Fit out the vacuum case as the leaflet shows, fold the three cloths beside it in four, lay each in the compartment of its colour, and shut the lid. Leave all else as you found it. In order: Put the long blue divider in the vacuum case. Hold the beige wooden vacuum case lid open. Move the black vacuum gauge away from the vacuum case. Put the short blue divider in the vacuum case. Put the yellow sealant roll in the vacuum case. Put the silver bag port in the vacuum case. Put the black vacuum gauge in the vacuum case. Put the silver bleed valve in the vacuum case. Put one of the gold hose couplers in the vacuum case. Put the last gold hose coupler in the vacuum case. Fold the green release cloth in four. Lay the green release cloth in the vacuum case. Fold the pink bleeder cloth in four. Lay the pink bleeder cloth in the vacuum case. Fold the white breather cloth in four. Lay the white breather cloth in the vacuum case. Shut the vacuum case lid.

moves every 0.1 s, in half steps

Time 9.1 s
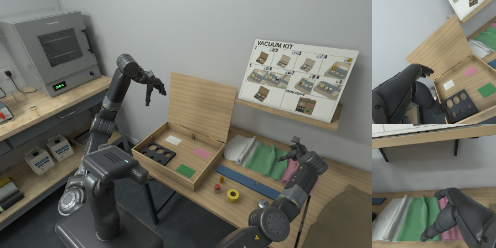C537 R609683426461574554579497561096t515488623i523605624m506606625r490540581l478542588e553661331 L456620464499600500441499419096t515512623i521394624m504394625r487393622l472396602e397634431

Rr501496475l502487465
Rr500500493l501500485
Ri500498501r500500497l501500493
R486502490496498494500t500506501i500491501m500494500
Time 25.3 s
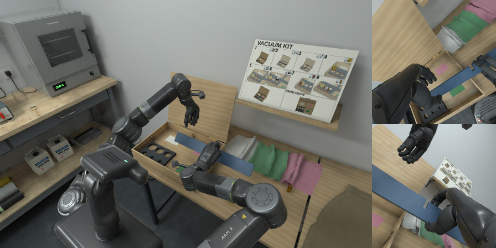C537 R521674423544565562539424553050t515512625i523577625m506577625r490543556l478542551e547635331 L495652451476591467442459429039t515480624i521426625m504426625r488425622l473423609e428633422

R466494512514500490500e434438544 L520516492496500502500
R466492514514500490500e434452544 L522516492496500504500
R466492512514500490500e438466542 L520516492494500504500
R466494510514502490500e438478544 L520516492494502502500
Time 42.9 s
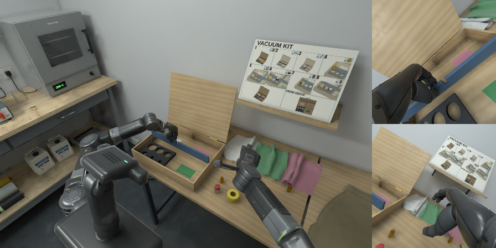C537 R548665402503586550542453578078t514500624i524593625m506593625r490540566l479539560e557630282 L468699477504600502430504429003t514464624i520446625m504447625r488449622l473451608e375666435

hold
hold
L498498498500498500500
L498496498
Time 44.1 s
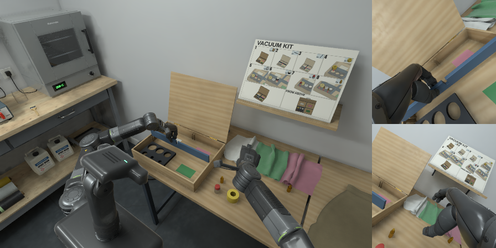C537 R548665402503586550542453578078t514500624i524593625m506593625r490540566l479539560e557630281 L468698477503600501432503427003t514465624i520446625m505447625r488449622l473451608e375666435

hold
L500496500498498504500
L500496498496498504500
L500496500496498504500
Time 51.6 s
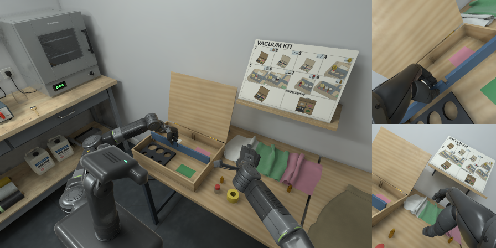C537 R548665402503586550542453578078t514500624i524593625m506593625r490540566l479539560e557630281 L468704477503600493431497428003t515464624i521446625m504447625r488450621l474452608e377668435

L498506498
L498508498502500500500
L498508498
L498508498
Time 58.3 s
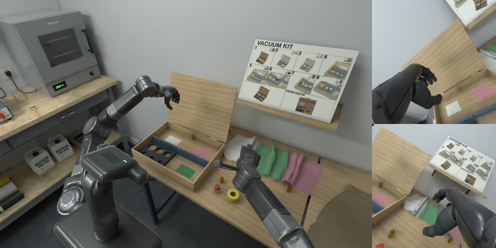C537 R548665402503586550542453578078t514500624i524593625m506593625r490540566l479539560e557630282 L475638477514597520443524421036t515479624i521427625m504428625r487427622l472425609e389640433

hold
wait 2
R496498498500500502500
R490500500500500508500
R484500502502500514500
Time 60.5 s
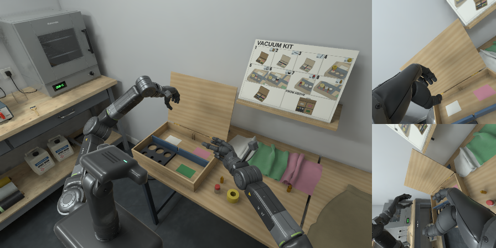C537 R516640406421483558542554573078t515500624i524593625m506593625r490540566l479539560e562644284 L475638477514597519443524421036t515479624i521427625m504428625r487427622l472425609e389640433

R522428500494506604500
R538434500492506608500
R550440498492504608500
R562452498490504610500
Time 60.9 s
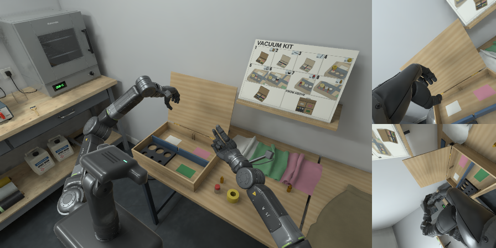C537 R524625407456436563494572569078t515500624i524593625m506593625r490540566l479539560e563651284 L475638477514597519443524421036t515479624i521427625m504428625r487427622l472425609e389640433

R572462498490504610500
R578474496490504610500
R584486492490504612500e502530494
R586492486490506612500e502530488
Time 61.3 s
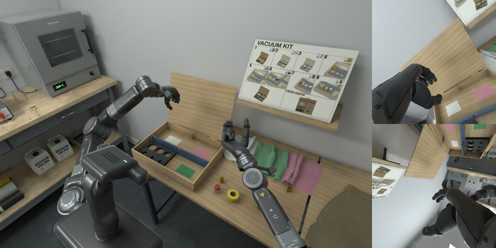C537 R542619406515429569444551565078t515500624i524593625m506593625r490540566l479539560e563656282 L475638477514597520443524421036t515479624i521427625m504428625r487427622l472425609e389640433

R586502480490510614500e500520486
R582510472492514612500e498510482
R572522466490516610500e498506480
R560534460488518608500
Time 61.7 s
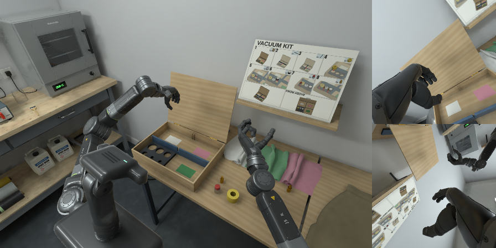C537 R562622401566468568428500570078t515500624i524593625m506593625r490540566l479539560e563658278 L475638477514597520443524421036t515479624i521427625m504428625r487427622l472425609e389640433

R544546456488518602500
R530552452486520598500
R512560448484518594500
R496562446482518588500
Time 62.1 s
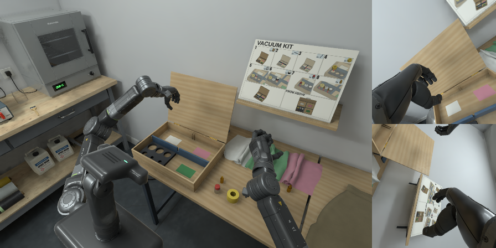C537 R569636391576528558453462580078t515500624i524593625m506593625r490540566l479539560e562658273 L475638477514597520443524421036t515479624i521427625m504428625r487427622l472425609e389640433

R484560444480518582500
R472558444478516576500
R464554442476516570500
R458552440474516564500e496502490
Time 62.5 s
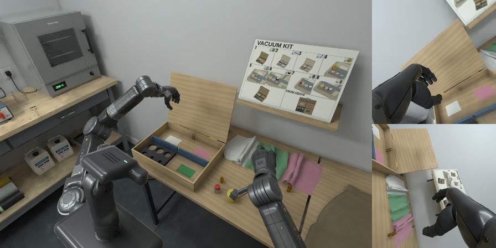C537 R564650379553573543487457590078t515500624i524593625m506593625r490540566l479539560e561657268 L475638477514597520443524421036t515479624i521427625m504428625r487427622l472425609e389640433

R456546438474518558500
R460542436474520554500
R468536436474522548500
R478528440476524542500
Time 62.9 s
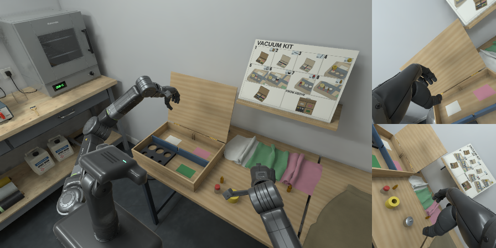C537 R555660365524594522514474596078t515500624i524593625m506593625r490540566l479539560e559658264 L475638477513597519443524421036t515479624i521427625m504428625r487427622l472425609e389640433

R488522444478526534500
R494518452480526526500
R498514460484524520500
R500510466486520514500
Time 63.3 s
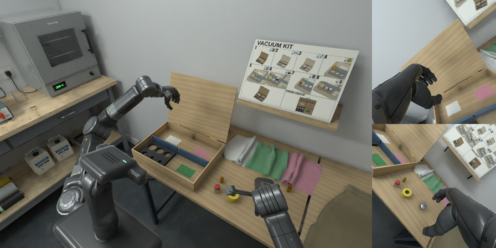C537 R553665354506600506535492593078t515500624i524593625m506593625r490540566l479539560e559657261 L475638477513597520443524421036t515479624i521427625m504428625r487427622l472425609e389640433

R500506472490516510500
R500504480492512508500
R498500488496508504500
R498498496
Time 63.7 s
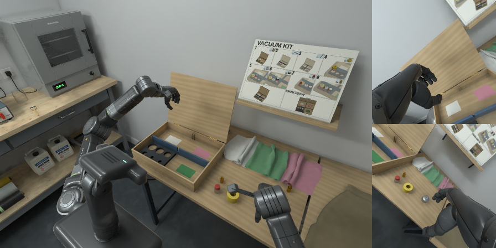C537 R553667349500600500544500590078t515500624i524593625m506593625r490540566l479539560e558657260 L475638477513597520443524421036t515479624i521427625m504428625r487427622l472425609e389640433

hold
R498498500
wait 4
R496498500
hold
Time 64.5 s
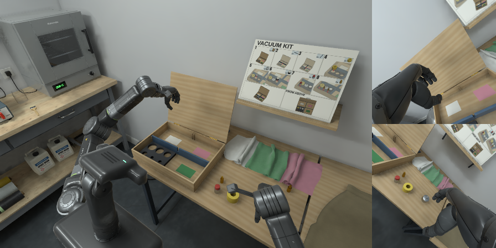C537 R553667350500600500544500590078t515500624i524593625m506593625r490540566l479539560e558657260 L475638477513597520443524421036t515479624i521427625m504428625r487427622l472425609e389640433

hold
hold
B502500500
B512499500
B526498500
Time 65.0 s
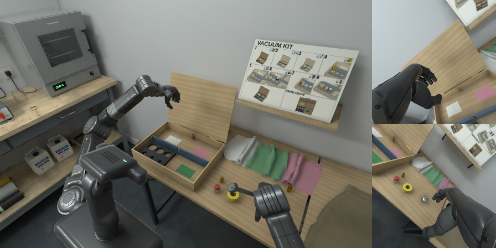C537 R554666351501600501544499590078t515500624i524593625m506593625r490540566l479539560e559657262 L476637478514597520443524422036t515479624i521427625m504428625r487427622l472425609e390640435

L504504508500500500500 B538498500
R506504510498500502500 L508508512 B546497499
B549497499
B546497500
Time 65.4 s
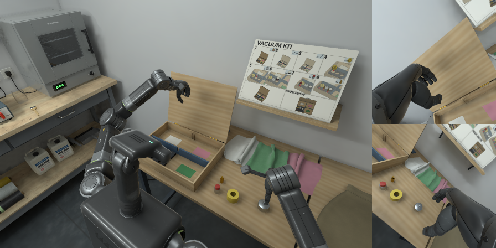C537 R568667368500600500545500589078t515500624i524593625m506593625r490540566l479539560e571657276 L490638495514597520443524422036t515479624i521427625m504428625r487427622l472425609e402640449

B536498500
B522498500
hold
hold
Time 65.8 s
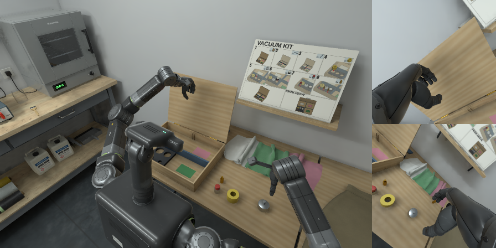C537 R573667373500600500545500590078t515500624i524593625m506593625r490540566l479539560e578657284 L495638501514597520443524421036t515479624i521427625m504428625r487427622l472425609e409640458

hold
hold
hold
hold
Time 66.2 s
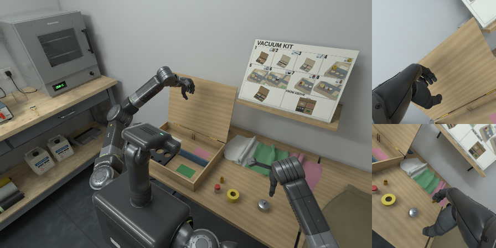C537 R573667373500600500545500589078t515500624i524593625m506593625r490540566l479539560e578657284 L495638501514597520443524421036t515479624i521427625m504428625r487427622l472425609e409640457

hold
hold
hold
hold
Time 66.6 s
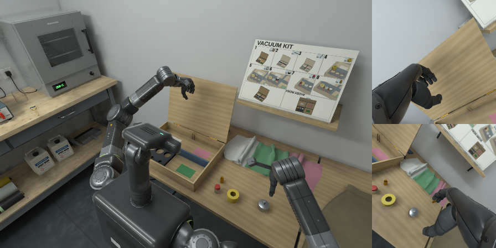C537 R573667373500600500545500589078t515500624i524593625m506593625r490540566l479539560e578657284 L495638500514597520443524422036t515479624i521427625m504428625r487427622l472425609e409640457

L504470502502500498500
L510442504504500498500
L512424504506500496500
L512426504506500496500
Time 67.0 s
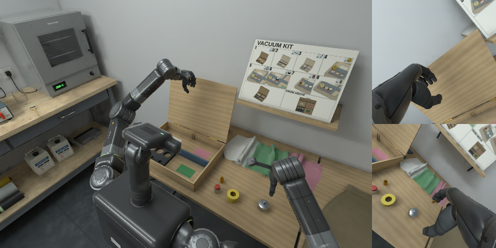C537 R573667373500600500545500589078t515500624i524593625m506593625r490540566l479539560e578657284 L497626502516596522443527422036t515479624i521427625m504428625r487427622l472425609e414635456

L510426504506498496500
L512430508506498498500
L524444532506500498500
L536460554504500496500
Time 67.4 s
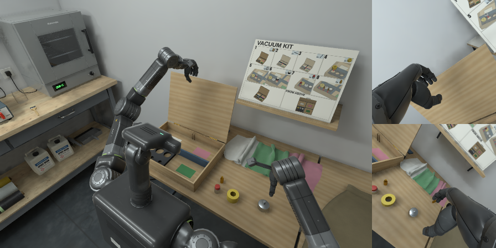C537 R573667373500600500545500589078t515500624i524593625m506593625r490540566l479539560e578657284 L502614506517595526444531423036t515479624i521427625m504428625r487427622l472425609e423627451

L532478552
L520484536504500498500
L512486526
L510486522
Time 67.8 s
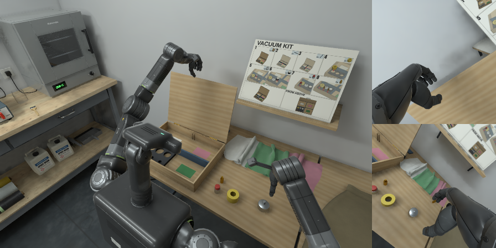C537 R573667373500600500545500590078t515500624i524593625m506593625r490540566l479539560e578657284 L507611514518595527444532423036t515479624i521427625m504428625r487427622l472425609e434622446

L512486522502500498500
L514488524502500498500
L508494516
hold
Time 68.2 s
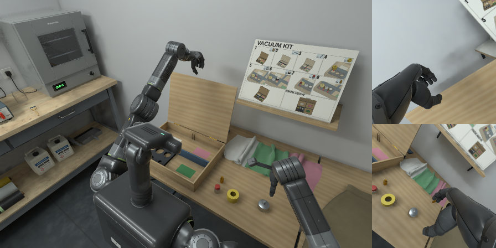C537 R573667373500600500545500589078t515500624i524593625m506593625r490540566l479539560e578657284 L510609518519594527444533424036t515479624i521427625m504428625r487427622l472425609e447616436

hold
hold
hold
hold
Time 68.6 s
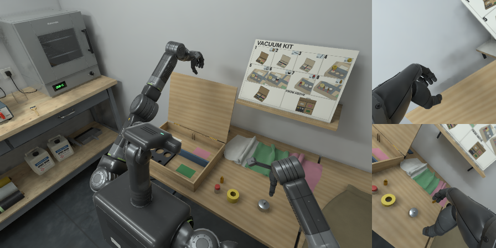C537 R573667373500600500545500590078t515500624i524593625m506593625r490540566l479539560e578657284 L510609518519594528445533424036t515479624i521427625m504428625r487427622l472425609e447616436

L498498498
B502503500
B506512500
B512523500
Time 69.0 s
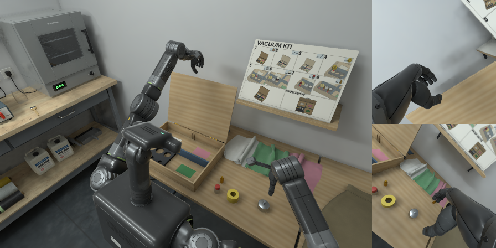C537 R572667375500600501545500589078t515500624i524593625m506593625r490540566l479539560e577657286 L509608520519594528444534424036t515479624i521427625m504428625r487427622l472425609e446615437

B519534500
B523543500
B527551500
L498498500500500500500 B529554500
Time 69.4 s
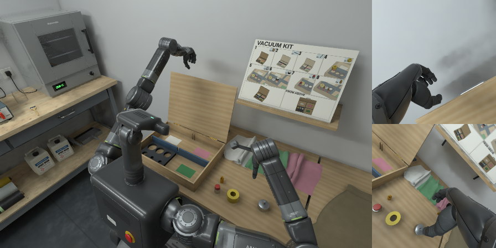C537 R561667397500600500545500590078t515500624i524593625m506593625r490540566l479539560e569657305 L498610542519594527445533424036t515479624i521427625m504428625r487427622l472425609e437616456

L500494494 B530556500
Le498502500 B529554500
B527550500
B524544500
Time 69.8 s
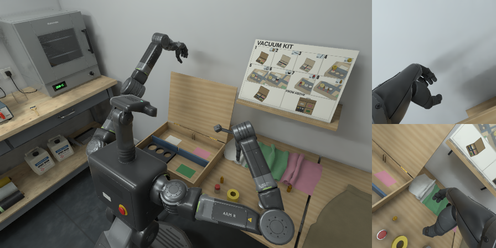C537 R550667420500600500545500589078t515500624i524593625m506593625r490540566l479539560e557657328 L487609565519594528445534424036t515479624i521427625m504428625r487427622l472425609e425615480

B519536500
B514526500
B508514500
hold
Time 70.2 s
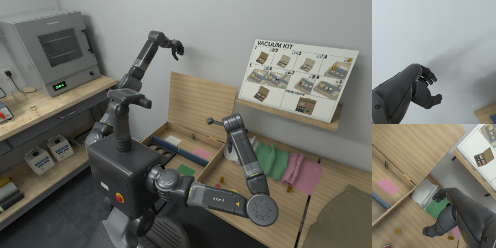C537 R545667430500600500545500590078t515500624i524593625m506593625r490540566l479539560e551657340 L482609576519594527445533424036t515479624i521427625m504428625r487427622l472425609e419615492

hold
hold
hold
hold
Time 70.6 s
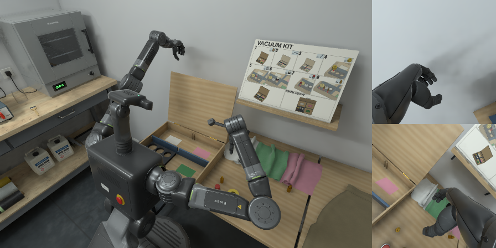C537 R546667429500600500545500589078t515500624i524593625m506593625r490540566l479539560e551657340 L483609574519594528445534424036t515479624i521427625m504428625r487427622l472425609e420615492

hold
hold
hold
L480504494492504494500t500503500i500498500m500497500r500497500l500498500
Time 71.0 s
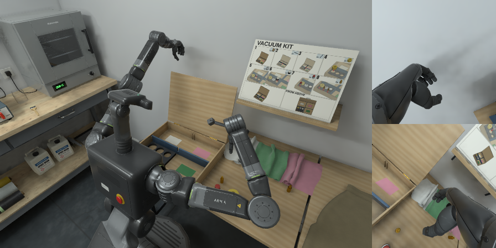C537 R546667429500600500545500589078t515500624i524593625m506593625r490540566l479539560e551657340 L483609574519594528445534424036t515479624i521427625m504428625r487427622l472425609e420615492

L460514494484508490500t500504500i500497500m500496500r500496500l500496500
L440520498480510488500i500497500l500497500
L436520494476512486500
L434520488472514484500
